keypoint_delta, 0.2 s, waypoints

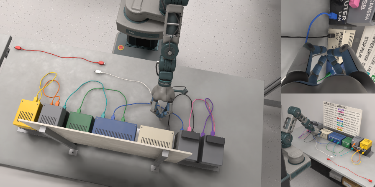R 108 1169 308, -7 71 -70, -76 -49 -43, 10, tips 0 -20 155, 9 0 150, 0 9 150, -19 0 155. Base. Camera 1248, 1 94 34, 100 -1 0

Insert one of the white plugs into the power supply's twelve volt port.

R501517479475495498488505509t500522487i479500484m500478484r533500477 B500500500
